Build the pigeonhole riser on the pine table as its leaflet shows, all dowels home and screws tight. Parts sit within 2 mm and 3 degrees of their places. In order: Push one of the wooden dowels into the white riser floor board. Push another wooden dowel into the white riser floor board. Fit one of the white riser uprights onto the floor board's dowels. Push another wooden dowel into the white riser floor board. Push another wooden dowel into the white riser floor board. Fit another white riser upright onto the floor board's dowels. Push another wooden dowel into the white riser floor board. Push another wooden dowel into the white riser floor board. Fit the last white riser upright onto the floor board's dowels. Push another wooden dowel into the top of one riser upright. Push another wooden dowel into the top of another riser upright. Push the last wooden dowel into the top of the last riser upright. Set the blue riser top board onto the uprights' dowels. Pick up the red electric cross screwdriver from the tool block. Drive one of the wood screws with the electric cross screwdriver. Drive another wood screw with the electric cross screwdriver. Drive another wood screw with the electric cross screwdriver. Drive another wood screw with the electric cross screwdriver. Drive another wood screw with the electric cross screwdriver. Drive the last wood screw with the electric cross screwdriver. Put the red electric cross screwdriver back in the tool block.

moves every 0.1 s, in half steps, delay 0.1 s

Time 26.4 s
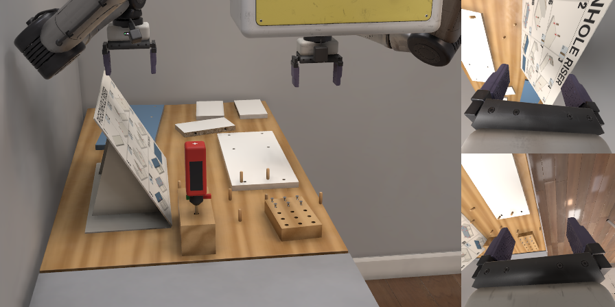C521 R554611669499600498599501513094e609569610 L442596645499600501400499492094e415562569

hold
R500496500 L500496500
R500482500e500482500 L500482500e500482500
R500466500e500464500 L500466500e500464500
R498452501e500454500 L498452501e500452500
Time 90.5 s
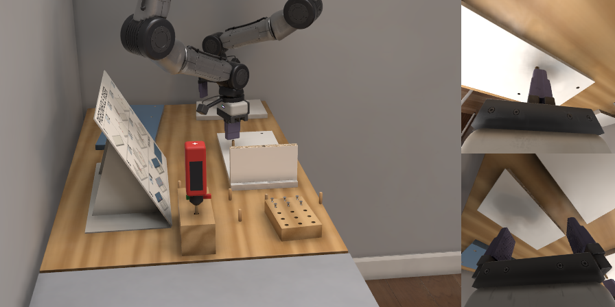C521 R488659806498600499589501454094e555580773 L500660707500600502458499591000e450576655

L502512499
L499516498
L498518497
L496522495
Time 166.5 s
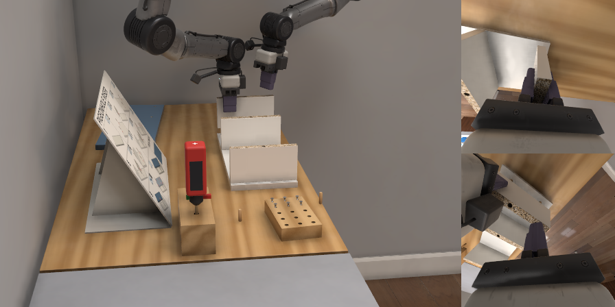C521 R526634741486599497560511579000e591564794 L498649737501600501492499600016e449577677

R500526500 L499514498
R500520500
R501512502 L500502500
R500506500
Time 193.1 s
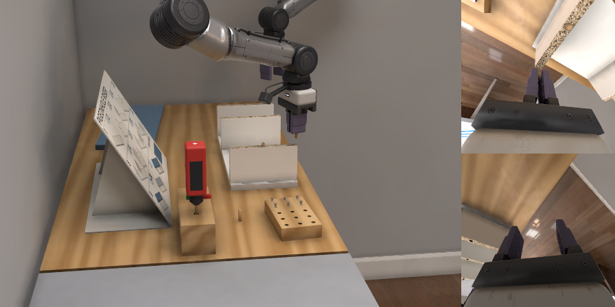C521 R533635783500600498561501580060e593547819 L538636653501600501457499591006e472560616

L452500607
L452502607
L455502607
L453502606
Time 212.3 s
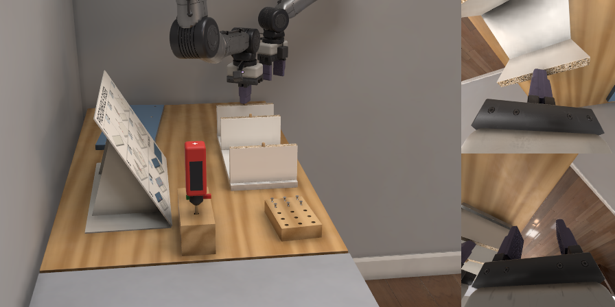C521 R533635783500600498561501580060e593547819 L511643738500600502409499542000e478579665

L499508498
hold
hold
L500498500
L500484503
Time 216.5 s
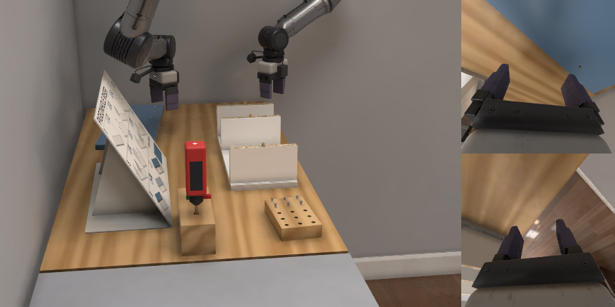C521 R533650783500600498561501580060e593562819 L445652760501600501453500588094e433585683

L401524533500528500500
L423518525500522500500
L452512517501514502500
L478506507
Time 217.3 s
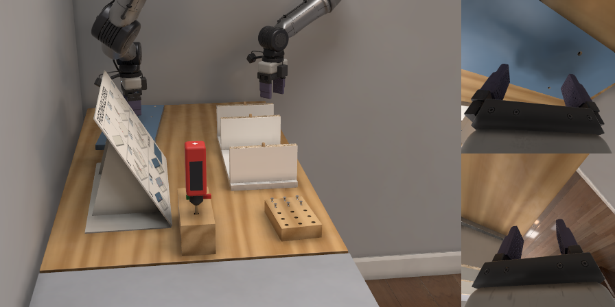C521 R533650783500600498561501580060e593562819 L421658768501600501474499597094e425579695

hold
L500508500
L500518500
L498532501500498500500
L497540502
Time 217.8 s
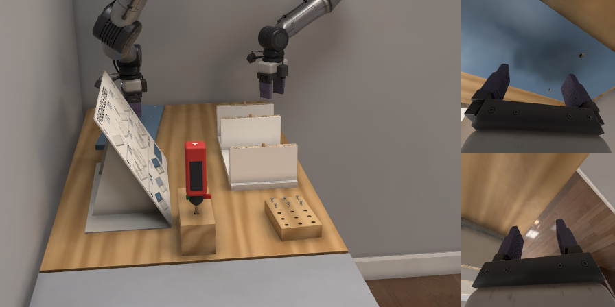C521 R533650783500600498561501580060e593562819 L421660768501600501474499597094e426579695

L497538502
L500532500
L500526497
L505520496
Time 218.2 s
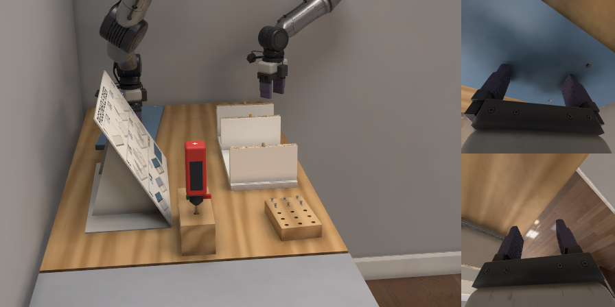C521 R533650783500600498561501580060e593562819 L421668769501600501473499596094e430580700

L524516499
L548514500
L570516501
L571514500
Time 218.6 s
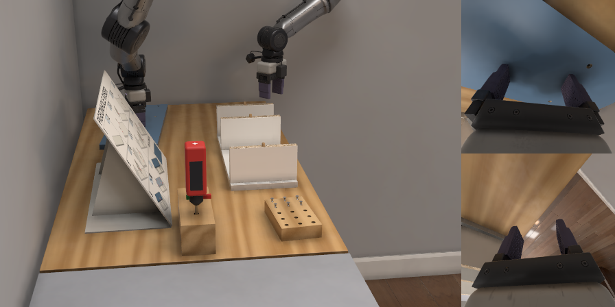C521 R533650783500600498560501580060e593562819 L426668769500600501473499596094e431580700

L568514499
L568514499
L568516502
L562516502500502500500
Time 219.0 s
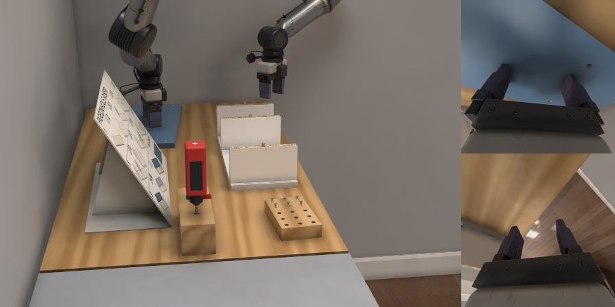C521 R533650783500600498561501580060e593562819 L438668770500600501473499596094e436583699

L547516498
L532516495
L521516494
hold
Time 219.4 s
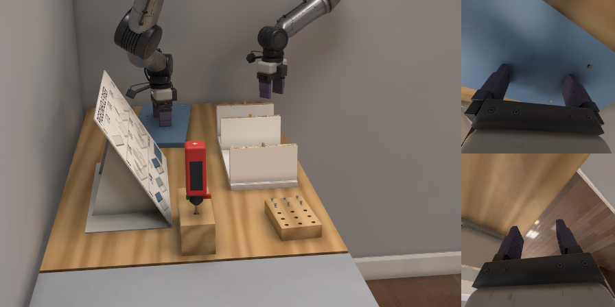C521 R533650783500600498561501580060e593562819 L444668771500600501474499597094e439584700

hold
hold
R492502496500496500534 L511512494
R474504493500490500500 L506508495
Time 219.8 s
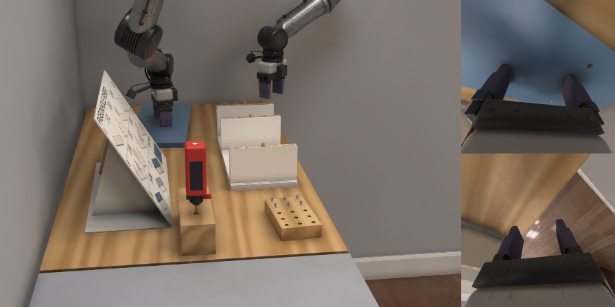C521 R533650783500600498560501580060e593562819 L445668771501600501474499597094e439584700

R446506489500482500500 L499500496
R423510487500474500500 L490490497
R401514481500468500500 L467476500500508500500
R390516480500466500500 L440466504500516500500
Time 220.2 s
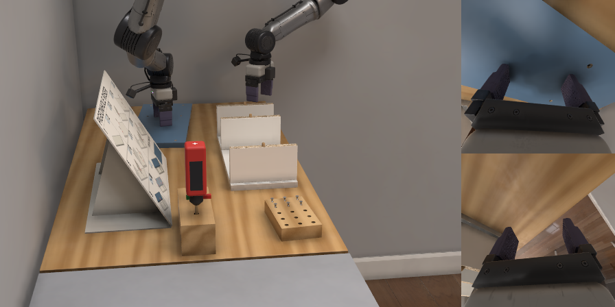C521 R520652781500600498548501588085e585568818 L444667771501600501475499597094e439584699

R388516481500466500500 L418470503500522500500
R391514484500466500500e394534489 L410478502500526500500
R390514483502464499500e390528490 L412486501500524500500
R388514481500464500500 L423488502500522500500
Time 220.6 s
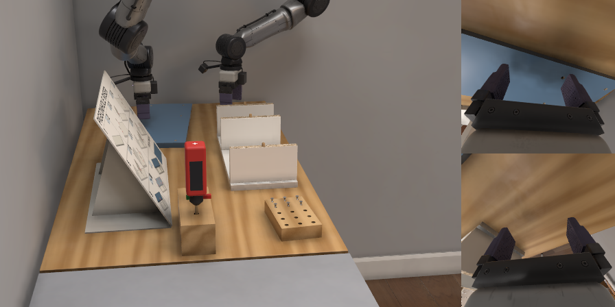C521 R497656777501600499524501597094e565577815 L427661772501600501491499600094e429580699

R395516481500466500500 L446490499500516500500
R409514485500470500500 L469492499500510500500
R434510491500478500500 L487496500
R459506494500488500500
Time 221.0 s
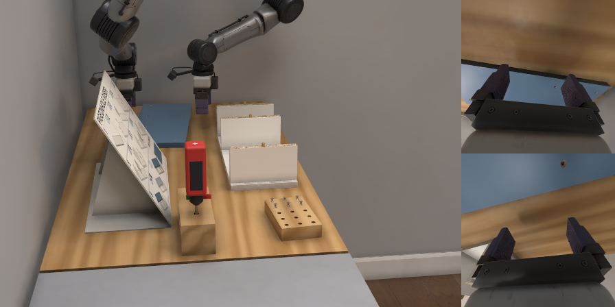C521 R476659774501600499501501600094e543581811 L416659772501600501501499600094e424576700

R483504498500494500500
hold
hold
hold
R500500500
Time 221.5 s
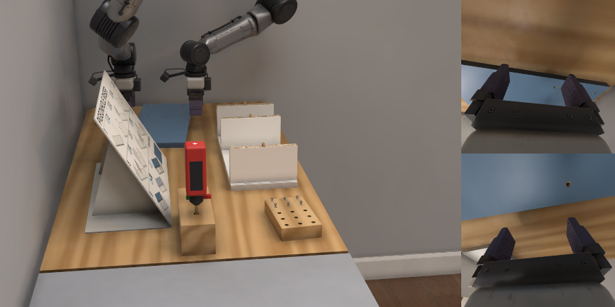C521 R472659774502600499497501600094e538581810 L416659772501600501501499600094e424576700

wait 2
R500506500 L500506500
R502514499 L500514500
R502526496500502500500 L502526499500502500500
R501536494 L503536498
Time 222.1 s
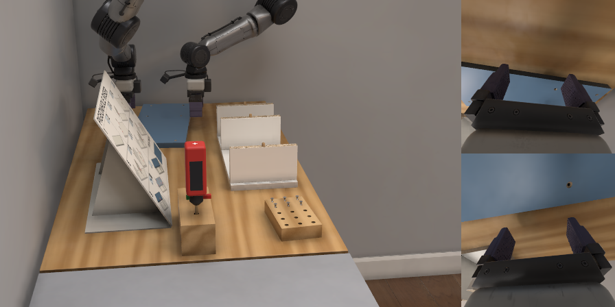C521 R472661773501600499497501600094e538582810 L416661772501600501501499600094e424576701

R499542496500502500500 L502542496
R499542498 L500540497
R500534500 L502532499
R497524500 L503524500
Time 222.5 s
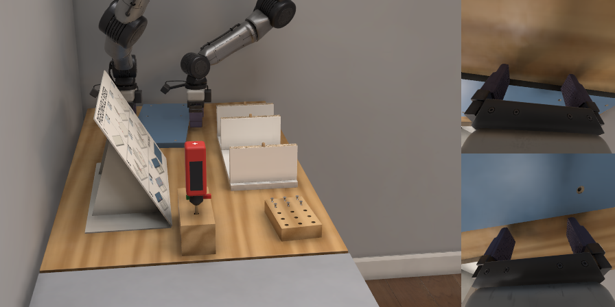C521 R472670773502600499498501600094e536584805 L416669771501600501502499600094e429577705

R492512499 L508514501
R484502500 L514504502
R483496498500500503500 L517500502500502497500
R486496498 L516500500
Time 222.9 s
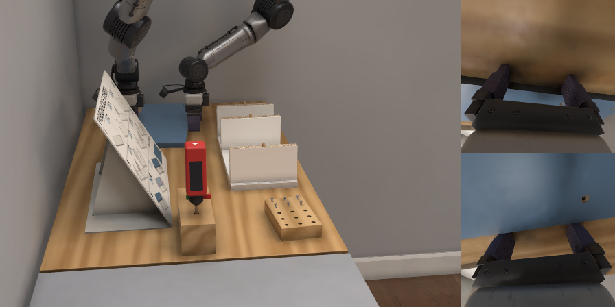C521 R471672773502600499498501600094e534584803 L418672771501600501502499600094e431578707

R482494499499500506500 L520500502501500494500
R477494500 L525500503
R476494499
R476494499501502507500
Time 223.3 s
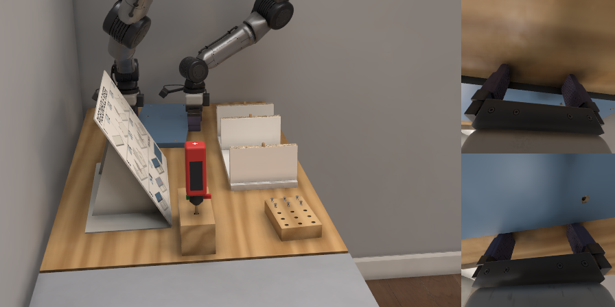C521 R471672773502600499498501600094e534584803 L418672771501600501502499600094e431578706

hold
hold
R474484500 L525494503
R474474500e489492511 L525484503
R473458501 L524466504
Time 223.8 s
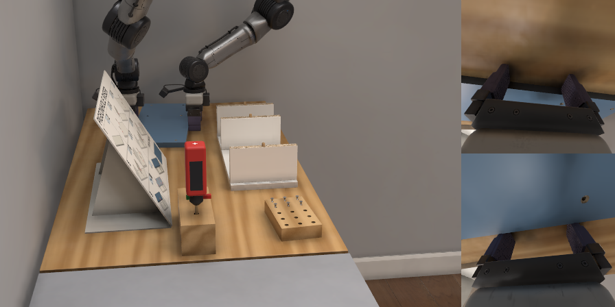C521 R471672772502600499498501600094e534584803 L418671771501600501502499600094e431578706

R472442504 L522452505
R474426503 L525434506
R475414504 L527422505
R475404504 L525414503
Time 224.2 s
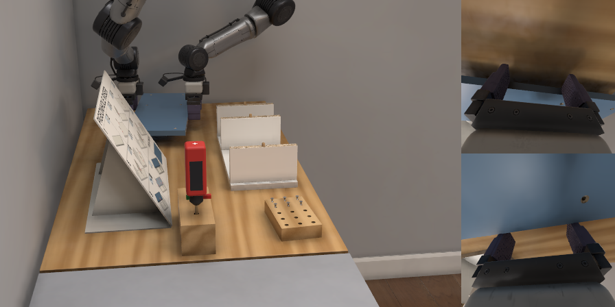C521 R471660772501600499498501600094e536582808 L418660771501600501502499600094e425577700

R477402503 L527412502
R482410496 L532418495
R491422489e499486521 L538428487
R504438476499500506500 L551446475
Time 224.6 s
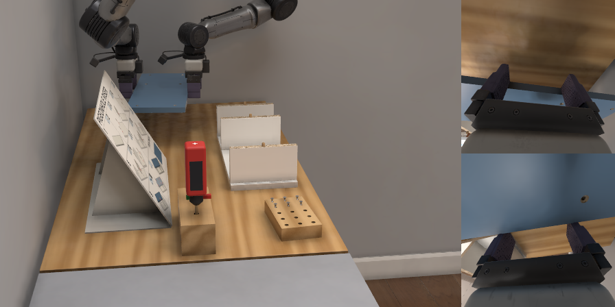C521 R471643772501600500497500600094e538579814 L419642770500600501502499600094e418574693

R514452466 L561460462501500492500
R524470450 L570478447
R534484443498500507500 L578488438501500492500
R540492438 L585496433501498492500
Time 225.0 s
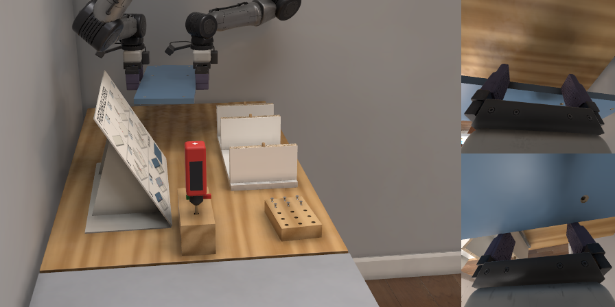C521 R479636763501600500496500600094e541579814 L426635761500600501501499600094e416575684

R543492438498498504500 L586500432
R544494437 L585500433499498493500
R544494440498500507500e524514476 L585498433
R546496438498500507500e521514475 L588496433
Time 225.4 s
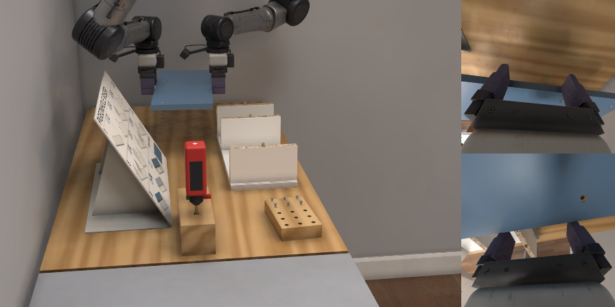C521 R492636750502600500494501600094e548583809 L439635747501600500499500600094e418577671

R544494437499498506500 L585496433502498493500
R542494437 L582496430
R542492434 L584496429
R540492435498498507500 L582498430501498492500
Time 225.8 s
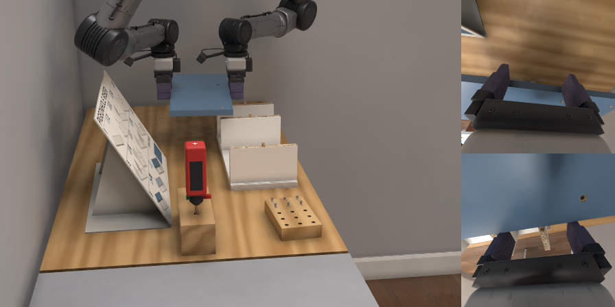C521 R505636737501600500493500600094e553586802 L452635732500600501497499600094e422578659

R542492437 L584500429
R540494435e516512462 L585500430
R540496435497500505500 L585498430501500494500
R540496435498498507500 L584496429501498494500
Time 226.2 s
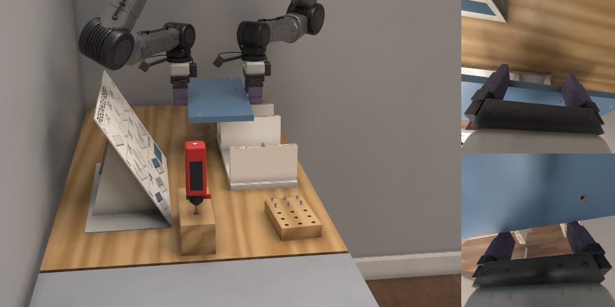C521 R517636723502600500491500600094e559589793 L465635718501600501495499600094e427579648

R540496435 L585494427
R541496432498500507500 L585498427501500492500
R539498433497500505500e516508452 L585500430501500492500
R538504435e511508456 L583504434
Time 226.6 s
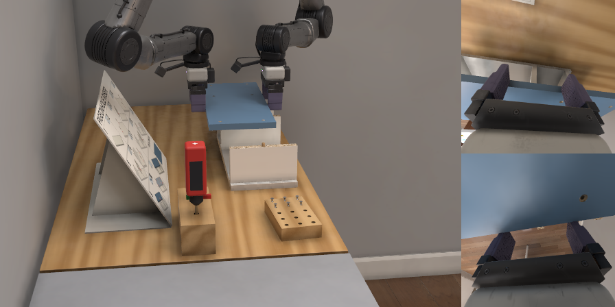C521 R528636711501600500489500599094e565591783 L476635705500600501493499600094e433578638

R533508441498500507500 L578508441502500493500
R518508455 L564508455
R502504470 L549504472501500492500
R487498487 L533498490
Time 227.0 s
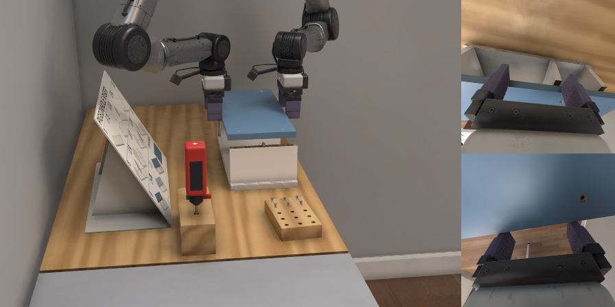C521 R539638699501600500487500599094e569592775 L487638692500600501492499600094e439576629

L526496497
hold
R478496497
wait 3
R476498499 L524498501
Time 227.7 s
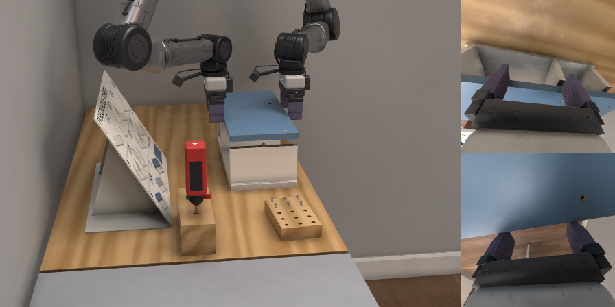C521 R540639698502600500487500599094e569592774 L488638691501600501491499600094e439576629

R476502499 L524502501
R476508499 L524508501
R478510497 L526512500
R478512497 L526512500
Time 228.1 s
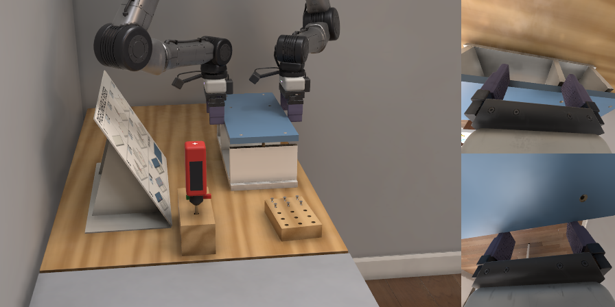C521 R540641698502600500487500599094e569592774 L488640691501600501491499600094e440576629

R478510497 L526510500
R476506499 L524506501
R478504497 L524504501
hold
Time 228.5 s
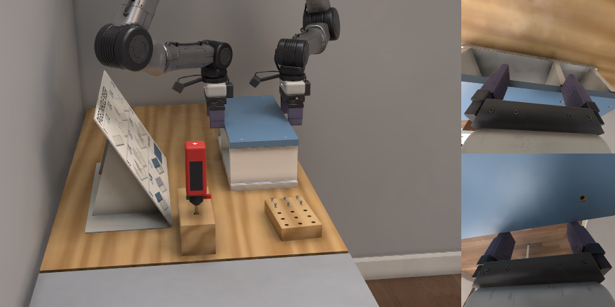C521 R541643698501600500487500599094e569592773 L488642691501600502492498600094e440577629

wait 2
R480500498 L523502500
R483500498497502505500 L520502499499500496500
R489502499497502502500 L514504499
R494500499 L507502499499500498500
R500496500498502501500 L502500499
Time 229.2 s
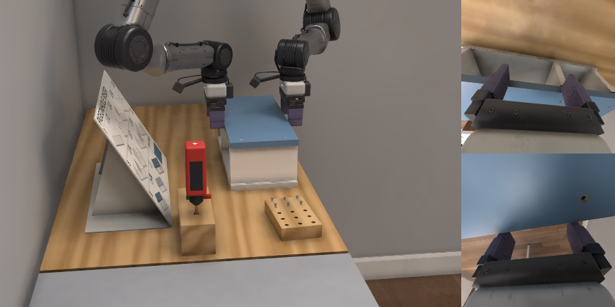C521 R541643698502600500487500599094e570592773 L488642691501600502492498600094e440577629

R504490499 L496494498
R506476501500500500500e500498503 L494482499498500501500
R500468500500500500500e497500502 L498470501
R480480498 L515478503
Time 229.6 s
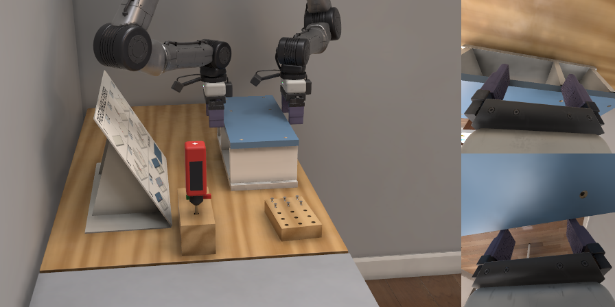C521 R541641698502600499488501599094e570592774 L488641691501600501492499600094e439576629

R468498495 L530496502
R475510497 L527510502
R491516502 L513516500
R500518503 L503516500
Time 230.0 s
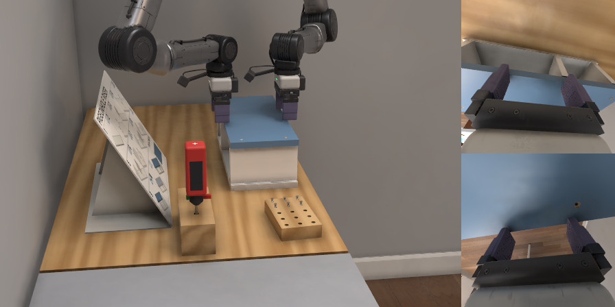C521 R537639697502600499488501599094e567593772 L492639691500600501492499600094e442578629

R499518506 L499516498
R501522507 L499522498
R502526509 L496524498
R500526510 L496524498
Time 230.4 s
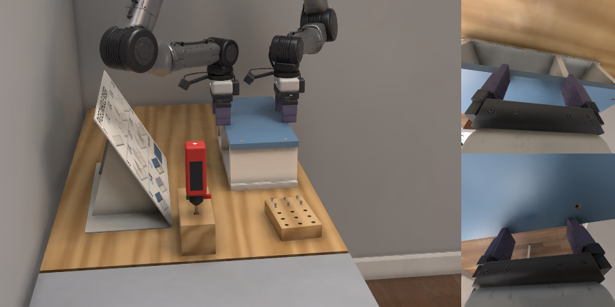C521 R537641697501600499488501599094e567592773 L492641691501600501492499600094e443578630

R500528510 L496526498
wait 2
R499520508 L499520498
R499514506 L500514500
R499512506 L500512500
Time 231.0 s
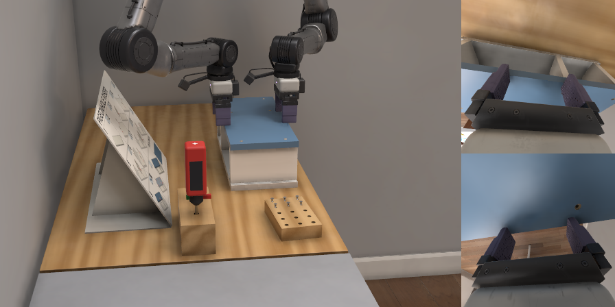C521 R537641697501600499488501599094e567592773 L492641691501600501492499600094e443578630

hold
hold
R498502504 L500502500
R498494501 L501490502
R498484501e494498502 L501480502
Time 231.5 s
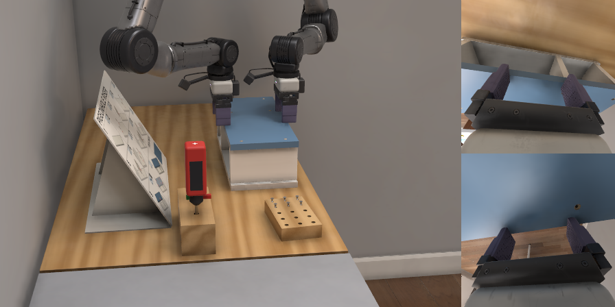C521 R536641698502600499488501599094e568593773 L493640691501600501492499600094e443578630

R500478497 L500478503
R499484498 L498486501
hold
hold
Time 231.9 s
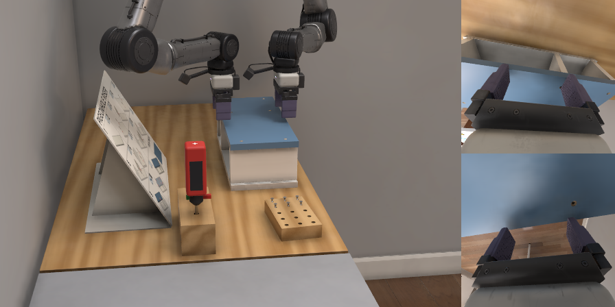C521 R536637697502600499488501599094e567593773 L493637692500600501492499600094e443578629

R500502500
hold
B500500498
B500500495
B499501490
B499501486
B499501482
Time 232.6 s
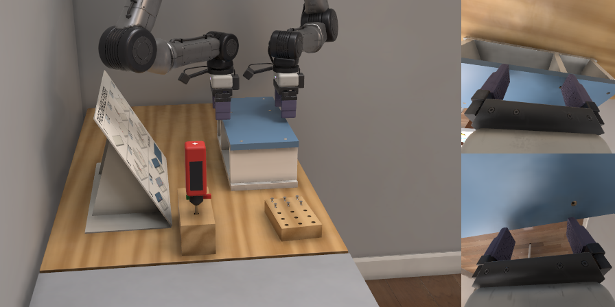C521 R536637697502600499489501599094e568592772 L492637692500600501493499600094e442578630

B498501478
B497502474
B497503470
B497503466
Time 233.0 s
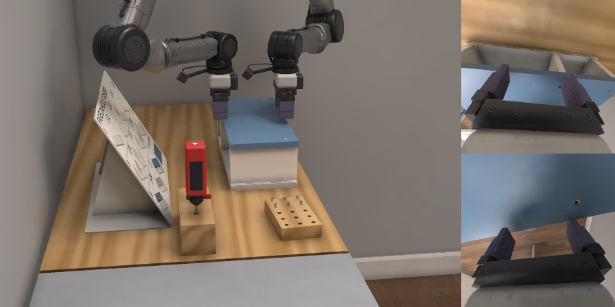C521 R536637695502600499495501600094e572592768 L492637693501600501499499600094e437578634

B496503462
B494504458
B493505455
B491506451
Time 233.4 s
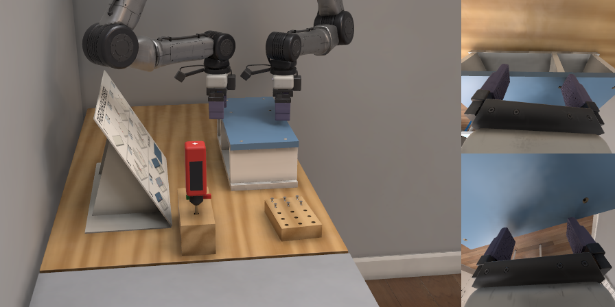C521 R534637691502600499506501600094e578592759 L490637694501600501510499599094e429578641

B490506447
B488507444
B486507442
B483507438
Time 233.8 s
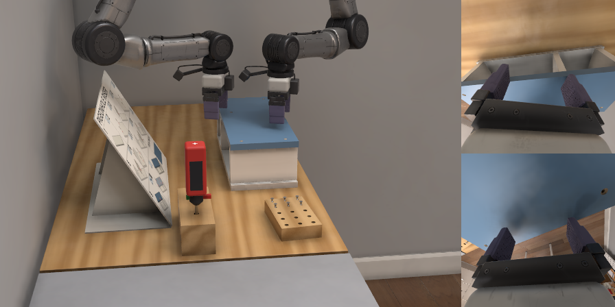C521 R532637684501600499521501598094e585592745 L488637693501600501525499597094e421578651

B481508435
B479508432
B476507429
B473506427
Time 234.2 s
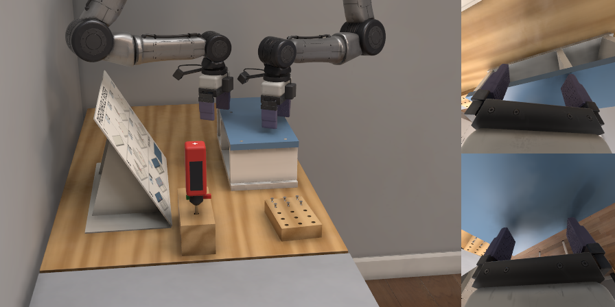C521 R529637676501600499537501593094e593592724 L488637691501600501540499592094e414578662

B470506425
B467504422
B465502420
B462501418
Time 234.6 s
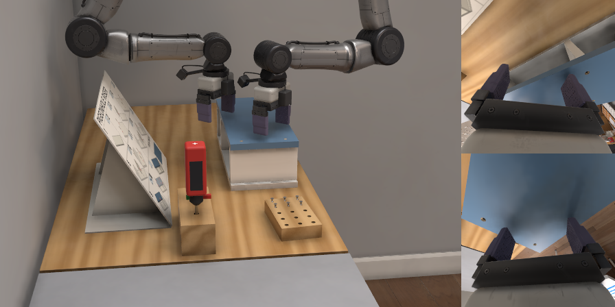C521 R525637660501600498558501581094e599592695 L489637686501600500561499579094e410578674

L499500498 B460499417
B457496414
B456492413
B454489412
